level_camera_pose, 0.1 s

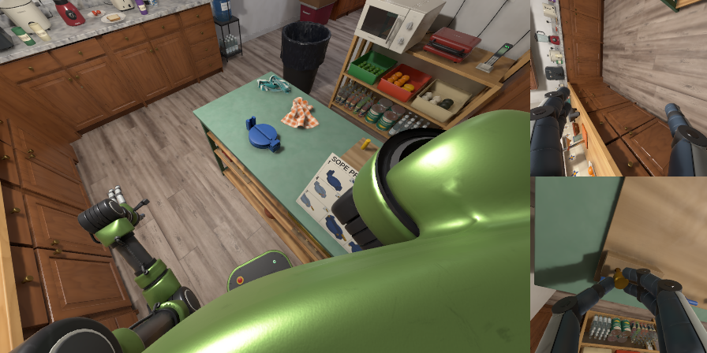R 801 734 406, -3 99 10, -92 -6 39, 9, tips 0 -13 144, 12 14 146, -12 13 146. L -546 669 257, -53 58 62, 37 82 -44, 126, tips 0 75 145, 12 -74 147, -12 -74 147. Base. Camera 818, 0 87 50, 100 0 0
R700683351497599510408494539009t500500500i500500500m500500500 L363667314447558562537582456126t500500500i500500500m500500500 B500500500

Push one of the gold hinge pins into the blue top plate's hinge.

R700675352497599510408494539000t500526486i500478489m500478490
